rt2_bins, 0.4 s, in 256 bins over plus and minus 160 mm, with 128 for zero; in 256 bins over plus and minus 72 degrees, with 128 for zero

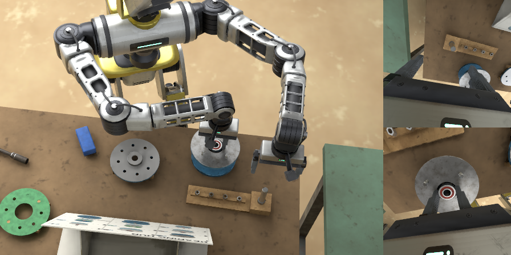R 391 134 884, 0 0 -100, -39 -92 0, 39. L 569 241 982, 0 0 -100, -39 -92 0, 110. Base. Camera 1249 -288 2466, -50 20 -84, 28 96 6

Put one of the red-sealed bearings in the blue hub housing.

0 127 129 128 128 128 128 133 128 128 128 128 128 128 0 128 128 128
